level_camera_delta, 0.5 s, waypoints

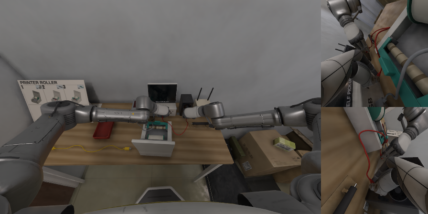R 182 625 466, 1 86 50, -100 0 2, 0, tips 17 39 134, 17 60 136, 7 48 68, -11 46 60. L 15 620 466, -1 92 38, -100 0 -2, 0, tips 17 -40 134, 17 -60 136, 7 -49 68, -11 -47 60. Base. Head -3 48. Camera 1521, 0 75 67, 100 0 0

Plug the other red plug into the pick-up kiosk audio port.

R500500500t504515495i503485494m500500500r500499500 L499500501512503500501t501491497i502510496m500500499r500500500 B500500500
